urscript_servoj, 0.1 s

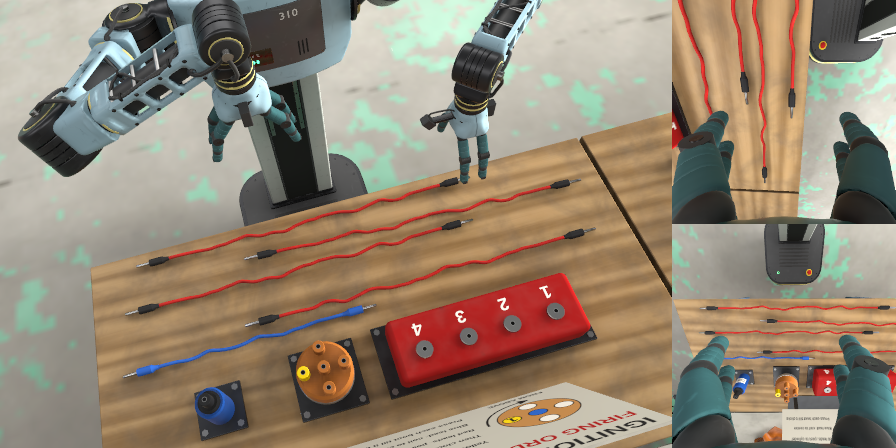R joints 102 29 -63 112 114 -115 0, 340 -76 1152, 0 0 -100, 0 100 0, 112, tips 19 -66 131, 19 66 131, -19 66 131, -19 -66 131. L joints 47 89 -46 136 88 -89 46, 345 310 952, 5 0 -100, -100 2 -5, 112, tips 19 66 131, 19 -66 131, -19 -66 131, -19 66 131. Torso joints 682. Base. Camera 907 -48 1878, -45 7 -89, 27 96 -6
servoj([1.7777, 0.5101, -1.1066, 1.9541, 1.9826, -2.0080, 0.0086]) # right
rq_move(0) # right
set_thumb([0.019, -0.066, 0.131]) # right
set_index([0.019, 0.066, 0.131]) # right
set_middle([-0.019, 0.066, 0.131]) # right
set_ring([-0.019, -0.066, 0.131]) # right
servoj([0.8160, 1.5512, -0.8028, 2.3690, 1.5334, -1.5577, 0.7953]) # left
rq_move(0) # left
set_thumb([0.019, 0.066, 0.131]) # left
set_index([0.019, -0.066, 0.131]) # left
set_middle([-0.019, -0.066, 0.131]) # left
set_ring([-0.019, 0.066, 0.131]) # left
set_torso([0.682])
set_base([0.000, 0.000, 0.0000])

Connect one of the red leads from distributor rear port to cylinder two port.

servoj([0.8286, 1.5366, -0.8066, 2.3584, 1.5700, -1.6056, 0.8095]) # left
set_base([0.000, 0.000, -0.0001])
